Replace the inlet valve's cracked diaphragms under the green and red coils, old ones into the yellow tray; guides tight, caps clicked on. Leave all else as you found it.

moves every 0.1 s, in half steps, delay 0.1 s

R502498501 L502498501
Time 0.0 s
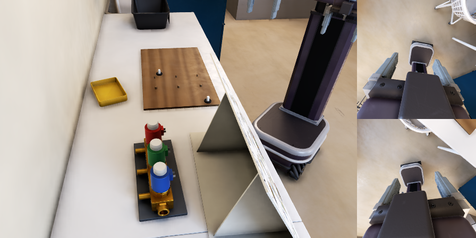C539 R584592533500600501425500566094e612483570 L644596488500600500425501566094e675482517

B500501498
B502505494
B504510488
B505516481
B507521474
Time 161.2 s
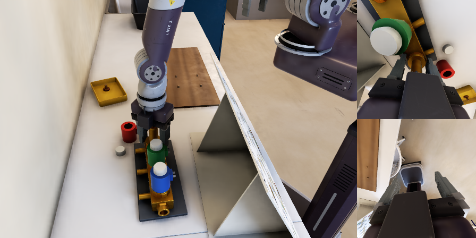C539 R579592537501600500578499563094e612484503 L484631385500600500420500560054e512509392

L502498500500608500500
L502498498500608500500
L502496498500610500500
L502496500500610500500
L502498500500610500500
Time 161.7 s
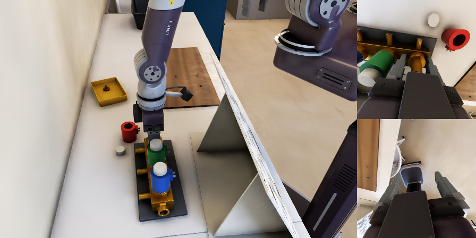C539 R579592537501600500578499563094e612484503 L484631385500600500507500600054e512509392

L502498500500610500500
L504498500500610500500
L504498500500610502500
L502498500500608502500
L502498498500608500500
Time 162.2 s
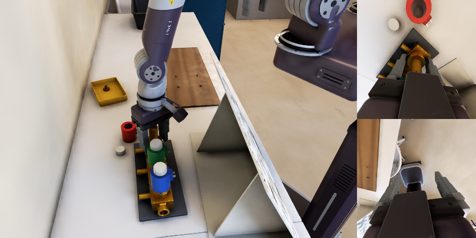C539 R579592537501600500578499563094e612484503 L484631385500600500587500549054e512509392

L502498498500602500500
L502498500500592500500
L502498500500570500500
L502498500500544500480
L502498498500520502500
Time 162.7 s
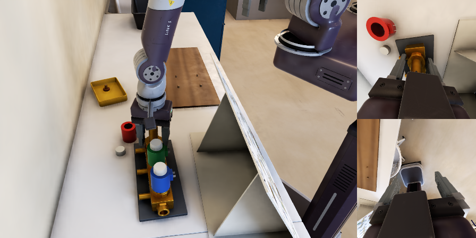C539 R579592537501600500578499563094e612484503 L484632385501600500598499479049e512510392

L502496498500498502500
L502496500500470500500
L504496500500442500500
L502496500500416500500
L502496500500398500500
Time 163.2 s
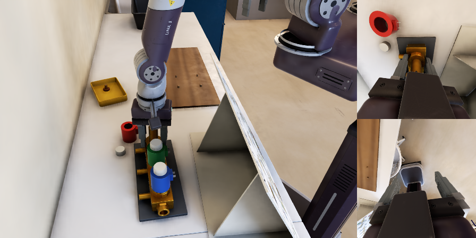C539 R579592537501600500578499563094e612484503 L484632385500600500599500514044e512509392

L502496500500392500500
L502496500500390500500
L502496500500390500500
L502496498500390500500
L502496498500390500500
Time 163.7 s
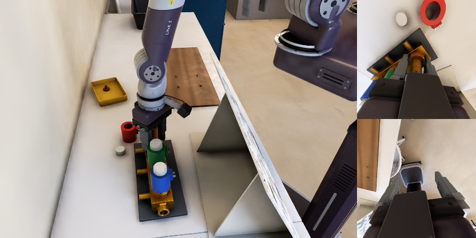C539 R579592537501600500578499563094e612484503 L484631385500600500542500591044e512509392

L502496498500390500500
L502496498500390500500
L502496498500390500500
L502496498500390500500
L502496498500390500500
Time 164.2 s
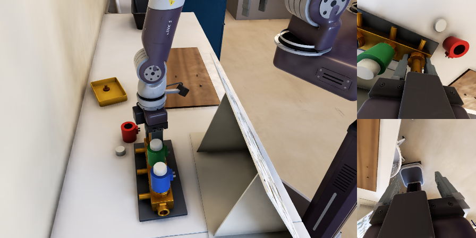C539 R579592537501600500578499563094e612484503 L484631386500600500447500585044e512509392

L502496498500390500500
L502496498500390500500
L502496498500390500500
L502496498498390500500
L502496498498390500500
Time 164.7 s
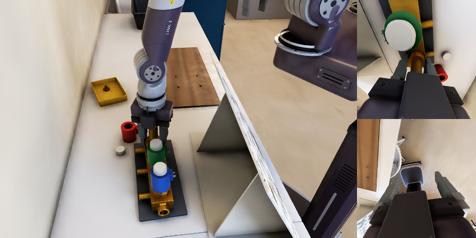C539 R579592537501600500578499563094e612484503 L484631386500600500400500500044e511509392

L502496498500390500500
L502496498500390500500
L504496498500392500500
L504496498500398500500
L504496498500410500500
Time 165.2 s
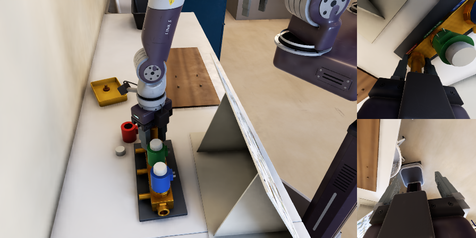C539 R579592537501600500578499563094e612484503 L484631386500600500443500418044e511509392

L504496498500434500500
L504496498500458500500
L504496498500478500500
hold
hold
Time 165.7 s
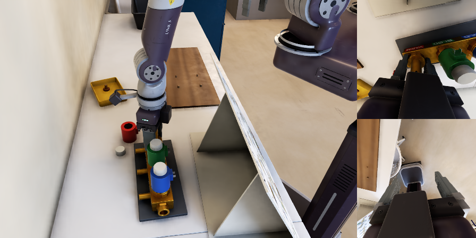C539 R579592537501600500578499563094e612484503 L484631385500600500476500403044e512509392

L504496498500502500514
L504496498500510500510
L504498500500532500500
L502500500500558500500
L502500500500584500500
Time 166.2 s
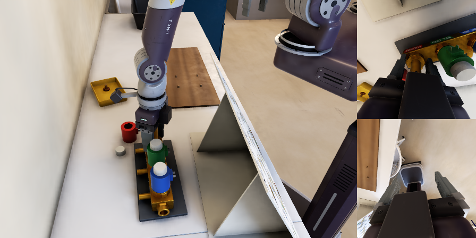C539 R579592537501600500578499563094e612484503 L484631385500600500449500414054e512509392

L502498500500600500500
L504496500500608500500
L504496500500608500500
L502498500500610500500
L502498498500610500500
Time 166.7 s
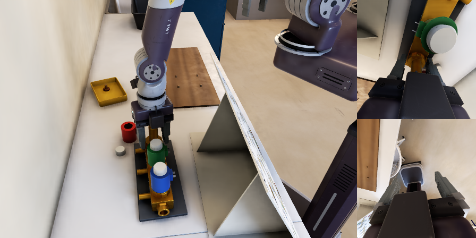C539 R579592537501600500578499563094e612484503 L484631385500600499401500485054e512509392

L502498498502610500500
L502498500502608500500
L502498500500608500500
L504498500500610500500
L504498500500610500500
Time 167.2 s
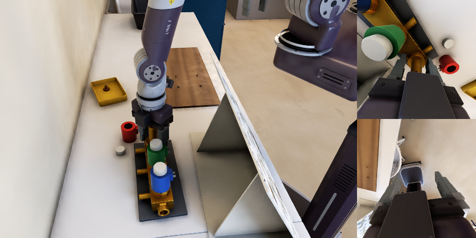C539 R579592537501600500578499563094e612484503 L484631385500600500433500575054e512509392

L502498500500608500500
L502498498500610502500
L502498498500610502500
L502498500500610500500
L502496500500610500500
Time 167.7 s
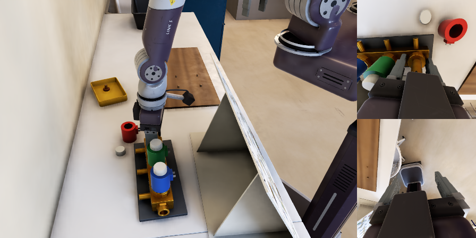C539 R579592537501600500578499563094e612484503 L484631385500600500536500593054e512509392

L502496500500610500500
L502498498500610500500
L502498500500608500500
L502498500500608502500
L502498500500604502500
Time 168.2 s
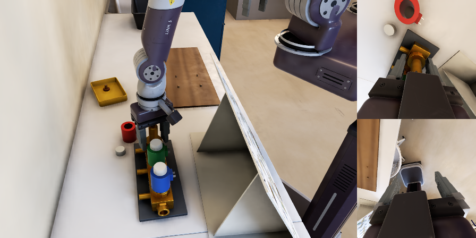C539 R579592537501600500578499563094e612484503 L484631385500600500595500531054e512509392

L504498498500594500500
L502496498500568500500
L502498500500544500480
L502498500
L502498500500498502500
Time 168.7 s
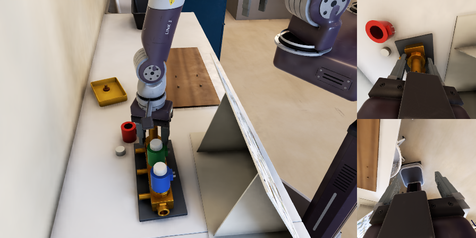C539 R579592537501600500578499563094e612484503 L484631385500600500597500477044e512509392

L502498500500470502500
L502498500500442500500
L502498500500416500500
L502498500500398500500
L502496500500392500500
